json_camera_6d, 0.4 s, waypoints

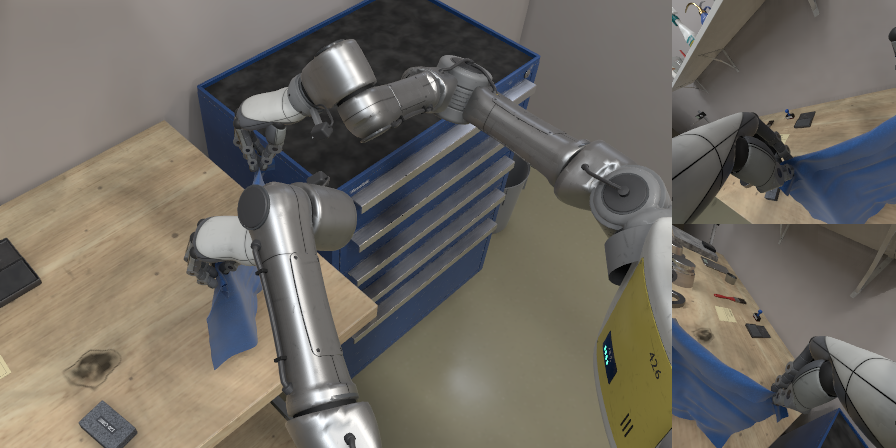R -129 -104 1145, -14 63 76, -97 -24 2, 0, tips 17 42 136, 26 53 135, 7 54 137, -11 51 132. L -165 62 1000, -19 52 83, 97 23 8, 0, tips 18 -46 133, 25 -61 135, 7 -60 134, -11 -56 131. Camera 1964, 1 -65 -76
{"right": {"position": [-0.129, -0.104, 1.145], "rotation": [-0.193, 0.739, -0.645, -0.971, -0.240, 0.015], "gripper": 0.000, "thumb": [0.017, 0.042, 0.136], "index": [0.026, 0.053, 0.135], "middle": [0.007, 0.054, 0.137], "ring": [-0.011, 0.051, 0.132]}, "left": {"position": [-0.165, 0.062, 1.000], "rotation": [0.148, -0.820, 0.553, 0.970, 0.231, 0.082], "gripper": 0.000, "thumb": [0.018, -0.046, 0.133], "index": [0.025, -0.061, 0.135], "middle": [0.007, -0.060, 0.134], "ring": [-0.011, -0.056, 0.131]}}

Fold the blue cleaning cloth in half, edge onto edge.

{"right": {"position": [-0.172, -0.086, 1.177], "rotation": [-0.193, 0.739, -0.645, -0.972, -0.235, 0.022], "gripper": 0.000, "thumb": [0.019, 0.058, 0.130], "index": [0.024, 0.046, 0.133], "middle": [0.006, 0.048, 0.134], "ring": [-0.011, 0.052, 0.131]}, "left": {"position": [-0.207, 0.080, 1.031], "rotation": [0.173, -0.825, 0.538, 0.963, 0.257, 0.085], "gripper": 0.000, "thumb": [0.018, -0.052, 0.131], "index": [0.024, -0.055, 0.133], "middle": [0.006, -0.058, 0.134], "ring": [-0.011, -0.056, 0.131]}}
